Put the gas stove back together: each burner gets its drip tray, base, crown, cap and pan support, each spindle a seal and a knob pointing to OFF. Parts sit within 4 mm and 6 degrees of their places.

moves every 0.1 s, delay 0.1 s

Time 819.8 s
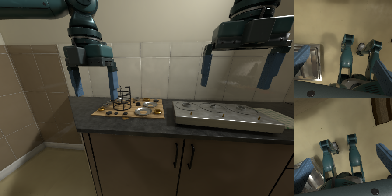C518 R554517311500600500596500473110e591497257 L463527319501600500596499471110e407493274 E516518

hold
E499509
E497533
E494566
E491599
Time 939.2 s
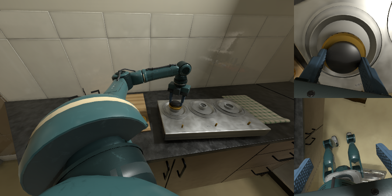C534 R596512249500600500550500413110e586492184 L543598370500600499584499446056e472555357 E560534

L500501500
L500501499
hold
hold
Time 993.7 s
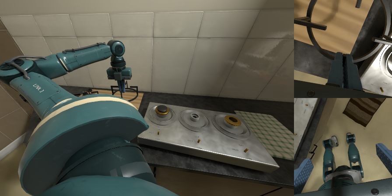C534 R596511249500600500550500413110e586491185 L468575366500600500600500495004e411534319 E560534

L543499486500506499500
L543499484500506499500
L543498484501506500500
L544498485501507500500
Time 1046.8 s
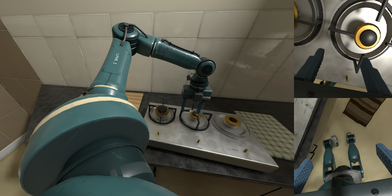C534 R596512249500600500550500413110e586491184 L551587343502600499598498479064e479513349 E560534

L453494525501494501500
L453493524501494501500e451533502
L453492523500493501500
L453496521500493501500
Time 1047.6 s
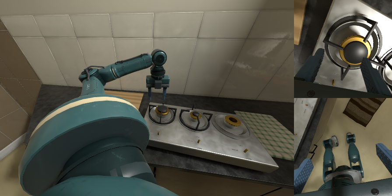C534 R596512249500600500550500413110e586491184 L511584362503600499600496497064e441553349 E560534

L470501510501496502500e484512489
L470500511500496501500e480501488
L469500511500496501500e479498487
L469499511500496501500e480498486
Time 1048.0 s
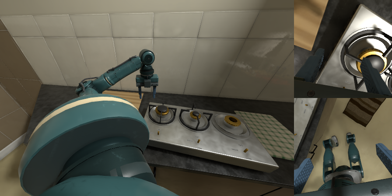C534 R596512249500600500550500413110e586491184 L498584366503600499600497504064e434562344 E560534

L463500511500495501500e477499482
L455500512501494501500e474500478
L449502513501493500500e473501475
L447502514500493500500e476501475
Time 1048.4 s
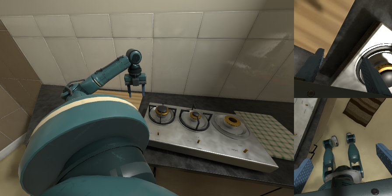C534 R596512249500600500550500413110e586492184 L482584371502600500599498511064e424562336 E560534

L447504510500493501500e479503475
L449508505500493501500e481506474
L450510502500493500500e483508473
L449509499500492500500e484507473
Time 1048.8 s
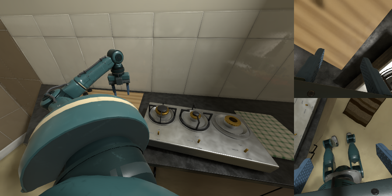C534 R596512249500600500550500413110e586491184 L459586375502600500598498522064e414563325 E560534

L449509498500492501500e486507474
L449509498500493501500e489506476
L449509497500493500500
L449510497500492500500
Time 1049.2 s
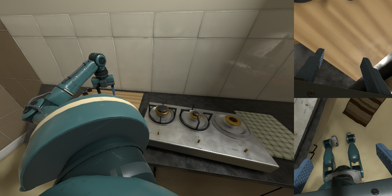C534 R596512249500600500550500413110e586491184 L437590375502600500594498533064e408566313 E560534

L448510497500492501500
L448510498500492501500e496505487
L448509497500492500500e498505489
L449509495500493500500e498503490
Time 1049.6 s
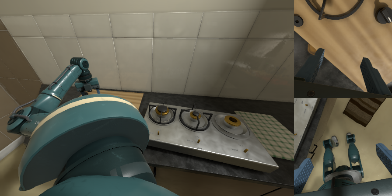C534 R596512249500600500550500413110e586492184 L417594373502600500591498542064e406568305 E560534

L450511491500494501500e497502489
L451514487500494501500e497504488
L452516486500494501500e498503489
L454518487500494501500e499502493
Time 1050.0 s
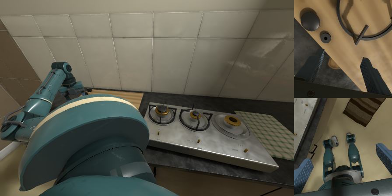C534 R596512249500600500550500413110e586491184 L392599369503600500585498553064e404569301 E560534

L462522490501495501500e502507497
L472526493501496500500e503510498
L484528496500497500500e503510499
L491527498e504513500
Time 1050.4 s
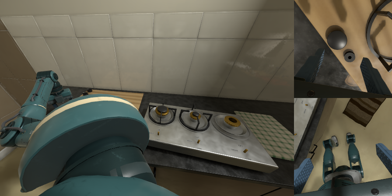C534 R596512249500600500550500413110e586492184 L375609365503600501581497559064e405572299 E560534

L496520500e505512501
L498513500
L500508500
L500505500e503506501
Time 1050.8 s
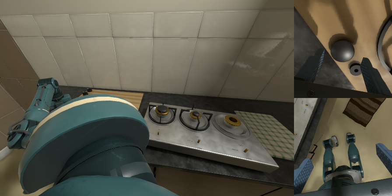C534 R596512250500600500550500413110e586491184 L373618364502600501580498560064e406576299 E560534

L500502501
hold
hold
hold
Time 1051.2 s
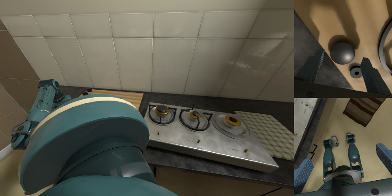C534 R596512249500600500550500413110e586491184 L373619364502600501580498560064e407578300 E560534

hold
L501502500
L501504500
L500505501
L500506501
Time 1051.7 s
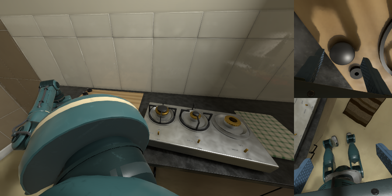C534 R596512249500600500550500413110e586491184 L373620364502600501580498560064e407578300 E560534

L500506501
L500506500
L501505500
L500504500
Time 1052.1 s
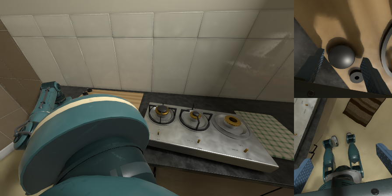C534 R596512249500600500550500413110e586491184 L373623365502600500580498560064e408579300 E560534

L500503500
L500502499
hold
L500500500
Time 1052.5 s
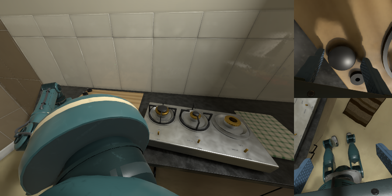C534 R596512249500600500550500413110e586491184 L373624364502600500580498560064e408579300 E560534

hold
L500500501500500500492
hold
L500500500
L500500500500500500492
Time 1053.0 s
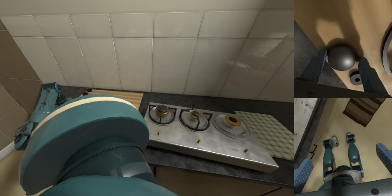C534 R596512249500600500550500413110e586491184 L373624364502600501580498560056e408579300 E560534

hold
L500500500500500500492
hold
hold
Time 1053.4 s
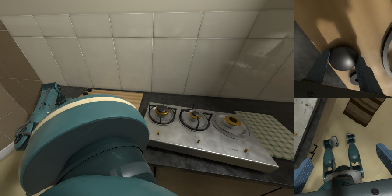C534 R596512249500600500550500413110e586491184 L373624364502600501580498560044e408579300 E560534

hold
L500500500500500500492
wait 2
L500496499
L500491499
L500483501
L502476502
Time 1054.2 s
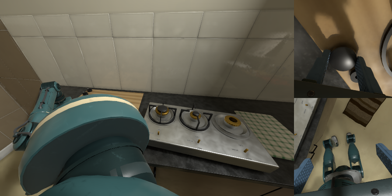C534 R596512249500600500550500413110e586491184 L373621364502600501580498560044e408579300 E560534

L506470504500501500500
L510467507500503500500
L518471513500505500500
L525478518500505500500
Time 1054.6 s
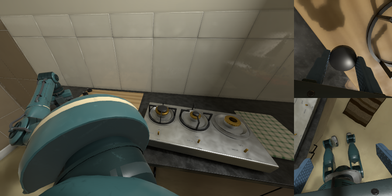C534 R596512249500600500550500413110e586491184 L376608367502600501582498558044e406574301 E560534

L531486524500506500500
L535492527500506500500
L536493528500506500500
L535493527500506500500
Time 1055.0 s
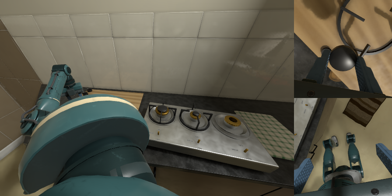C534 R596512249500600500550500413110e586491184 L390603377502600501587498550044e408573309 E560534

L537493526500506500500
L539494524500506499500
L542496522500507499500
L543497520500507500500
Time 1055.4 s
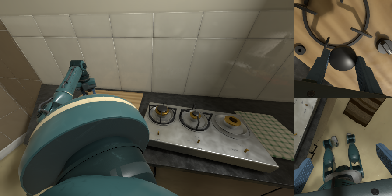C534 R596512249500600500550500413110e586491184 L404600387502600500590498543044e413572318 E560534

L544498519500507500500e510495517
L544499518500507500500e510494516
L544497517501507500500e512494518
L543496518501506499500e514492519
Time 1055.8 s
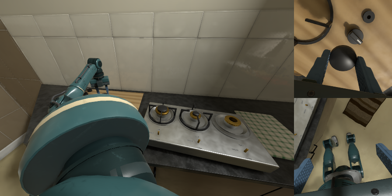C534 R596511249500600500550500413110e586491184 L426599397501600500595499532044e418570326 E560534

L542497518500506499500e514489519
L541499517500507500500
L542497516500507500500
L544494516500507499500
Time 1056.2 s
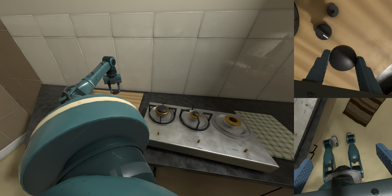C534 R596512249500600500550500413110e586491184 L444598404501600500598499522044e424565335 E560534

L545495516500507499500
L545496515501507500500
L545497513501507500500
L546497508500507499500
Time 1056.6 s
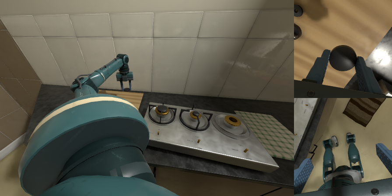C534 R596512249500600500550500413110e586491184 L461597410501600500599499513044e433557344 E560534

L546496501500507499500
L546495495500506500500
L545495491500506500500
L545494489500507499500
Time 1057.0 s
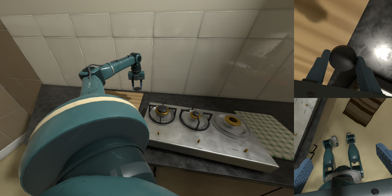C534 R596512249500600500550500413110e586491184 L484595411501600499600499502044e442548349 E560534

L545494489500507499500
L542495490500506500500
L526496494500504500500
hold
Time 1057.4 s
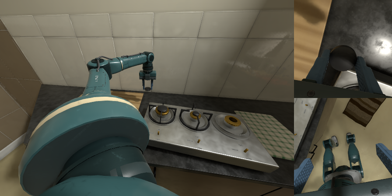C534 R596512249500600500550500413110e586491184 L502593407501600499600499492044e450540353 E560534

hold
L499500500
hold
L500499500
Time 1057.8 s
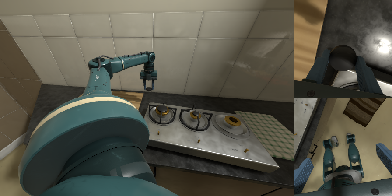C534 R596512249500600500550500413110e586491184 L503593406502600499600498492044e451540353 E560534

L499499500
L497498501500499500500
L496498501
L495498502500499500500e497497498
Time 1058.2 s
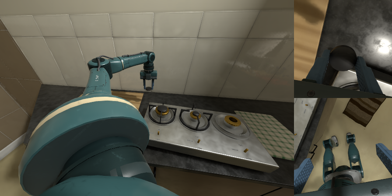C534 R596512249500600500550500413110e586491184 L502592407502600499600498493044e451540353 E560534

L494498502500499500500e498496499
L493497502500498500500e496498498
L491497502500498500500e495499498
L490497502500498500500e495499498
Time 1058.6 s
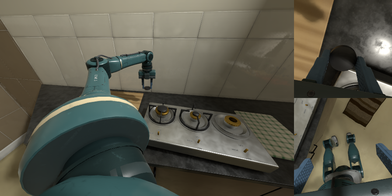C534 R596512249500600500550500413110e586492184 L499592407502600499600498495044e450539352 E560534

L490497502500498500500e495500498
L490498502500498500500e495500498
L489498502500498500500e495500498
L489499501500497501500e495501498
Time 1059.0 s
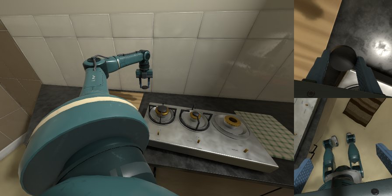C534 R596512249500600500550500413110e586491184 L495591408502600500600498498044e447539351 E560534

L489500501500497501500e494501497
L489501500500498500500e493502497
L490501500500498500500e493504497
L491501500500498500500e494504498
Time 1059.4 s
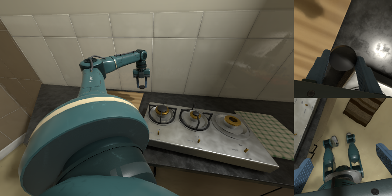C534 R596511249500600500550500413110e586491184 L490590409502600500600498502044e445539350 E560534

L492502500500498500500e495505498
L494503499e495507498
L495503499500499500500e496507499
L497503499500499500500
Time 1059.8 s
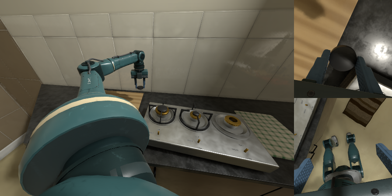C534 R596512249500600500550500413110e586492184 L487592408502600500600498504044e442542349 E560534

L497505498e497497498
L498506497500499500500e496499498
L500505497e498505500
L503504498500500500500e500508501
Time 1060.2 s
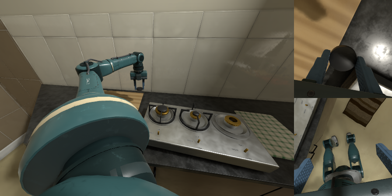C534 R596512249500600500550500413110e586491184 L486594408502600500600498506044e441542349 E560534

L505505498e501509501
L506503498500501500500e502507501
L507502497500502500500e503507502
L508501498500502500500e504507502
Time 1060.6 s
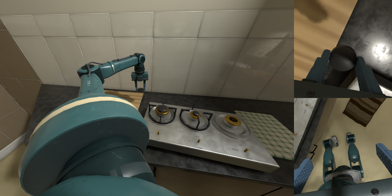C534 R596511249500600500550500413110e586491185 L488595407502600500600498504044e441545349 E560534

L509500498500502500500e505507503
Re500498499 L510499499500502500500e506504503
L510499499500502500500e506502503
Re499499500 L511496499500503500500e507501503
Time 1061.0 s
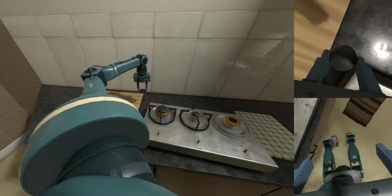C534 R596512249500600500550500413110e586491184 L492596406502600499600498501044e443549350 E560534

L511495499500503500500e507501503
Re499499500 L510494500500502500500e507500503
Re501503501 L509494500500502500500e507499503
L508493500500502499500e506499503
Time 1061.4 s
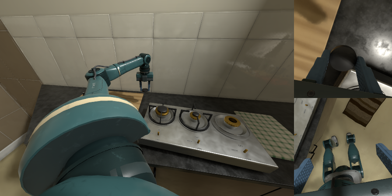C534 R596512249500600500550500413110e586491184 L496594406502600499600498497044e446550351 E560534

L508492500500502500500e506499502
Re500498499 L508492500500502500500e506497503
Re499499499 L507492501500502500500e506496502
L505492501e505497502
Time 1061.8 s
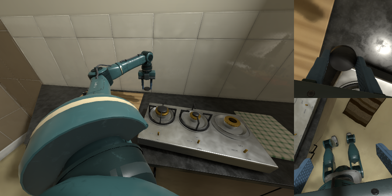C534 R596513249500600500550500413110e586492184 L500592406502600499600498494044e449549353 E560534

Re499499500 L504493501500501500500e504497501
Re498499500 L504493501e504496501
Re500503502 L504493500500501500500e503496501
L503494500500501500500
